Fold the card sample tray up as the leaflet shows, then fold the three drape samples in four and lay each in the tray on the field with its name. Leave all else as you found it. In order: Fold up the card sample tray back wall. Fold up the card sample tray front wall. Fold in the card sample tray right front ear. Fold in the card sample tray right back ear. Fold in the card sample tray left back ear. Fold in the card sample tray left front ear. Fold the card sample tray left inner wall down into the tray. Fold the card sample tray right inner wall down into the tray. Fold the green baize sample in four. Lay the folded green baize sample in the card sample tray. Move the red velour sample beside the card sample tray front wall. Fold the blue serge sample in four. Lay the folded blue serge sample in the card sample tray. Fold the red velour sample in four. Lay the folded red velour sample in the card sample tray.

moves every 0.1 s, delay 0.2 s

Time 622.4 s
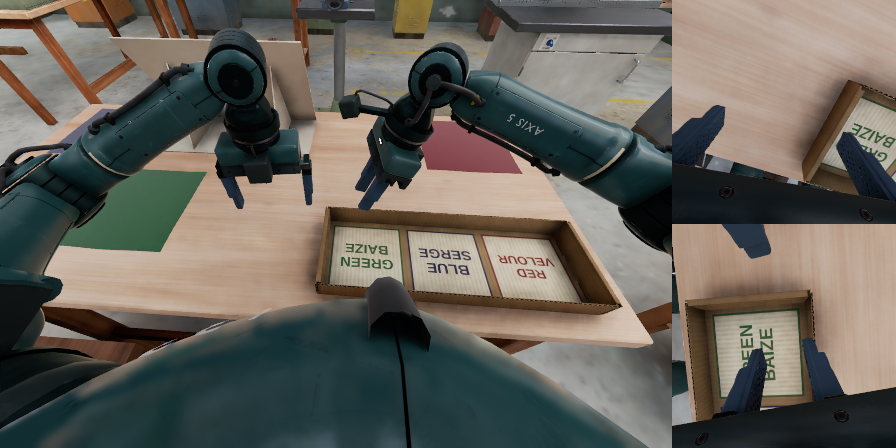C552 R511589326465594497493501600036e593554290 L473588322501600502600499507110e407565305 E510552

hold
hold
R501501502498508499516 L494504502500495500480e492496497
R503501503496515499500 L487506504500491500500e483490493
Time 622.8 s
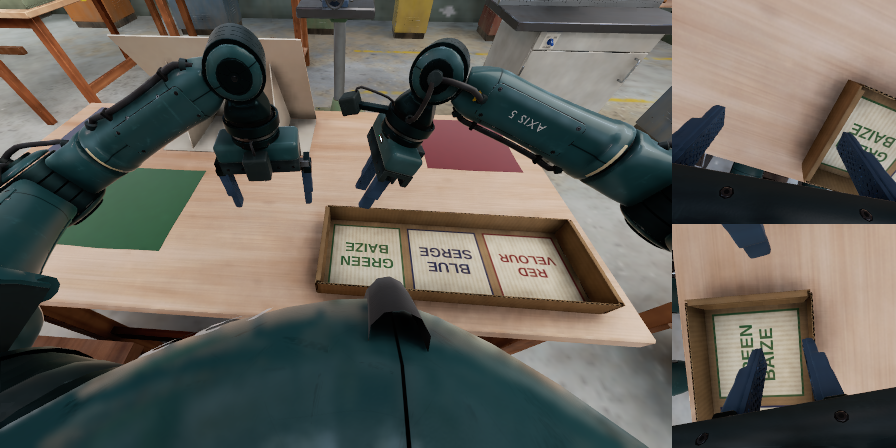C552 R511588326465594497493501600036e593554290 L473587322501600502600499507110e406564305 E510552

R504501504495519499500 L482505506500489500500e479486491
R504501504495520498500 L483504506500489500500e481485491
R505501504495519498500 L483505505500489500500e482486490
R505501504495519498500 L483505506500488500500e483486490
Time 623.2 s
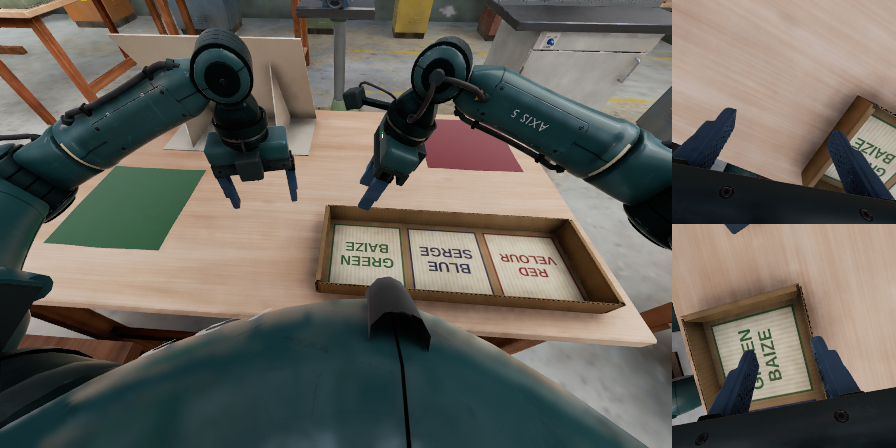C552 R512588328466594499514506599052e594553290 L468588324501600502598499519090e401560303 E510552

R505501504495519498500 L483504506500488500500e484487490
R504501504496519499500 L484504506500489500500e485487490
R504500504496519499500 L483505506500489500500
R504501503495519498500 L483505506500489500500
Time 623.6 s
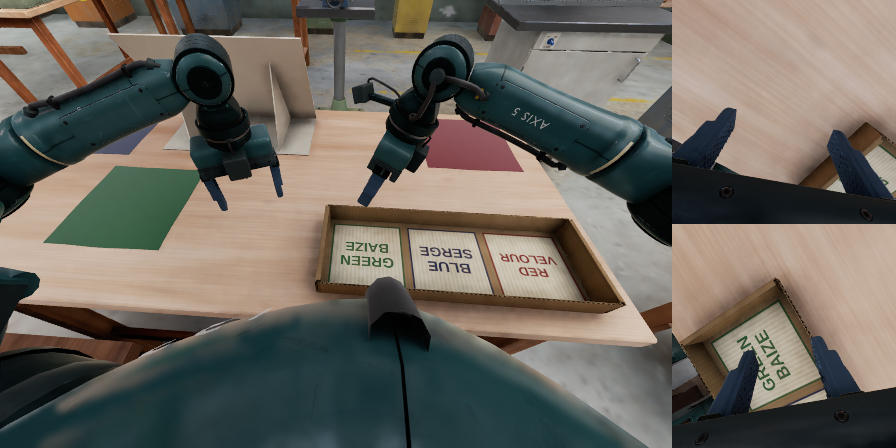C552 R514589330469595501542513590052e594552290 L461590326501600502594499535090e394554299 E510552

R504501503495519498500 L483506507500488500500
R504501503495519498500 L483505507500489500500
R505501503495519498500 L483505506500489500500
R504501504495519498500 L484505506500489500500
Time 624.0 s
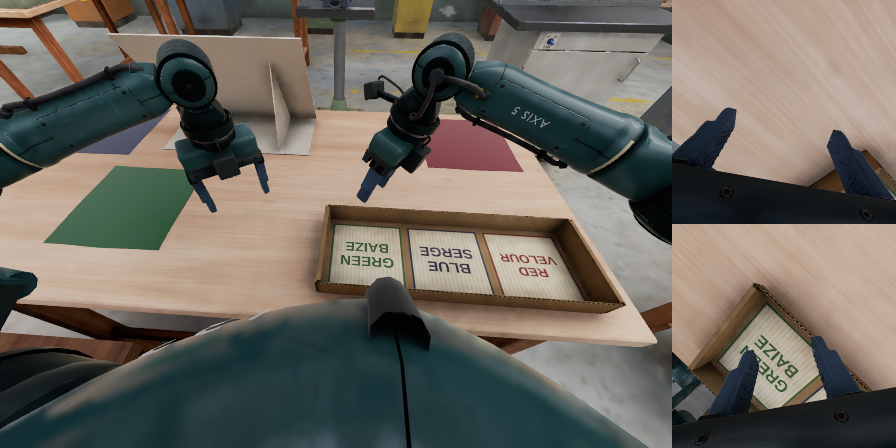C552 R516589331472596503565517574052e594552290 L454593329500600502586499550090e389552294 E510552

R504501504496519499500 L484505506500488500500
R504501503496519499500 L484505506500489500500
R504501503495519498500 L483505506500489500500
R504501503495519498500 L483505506500489500500
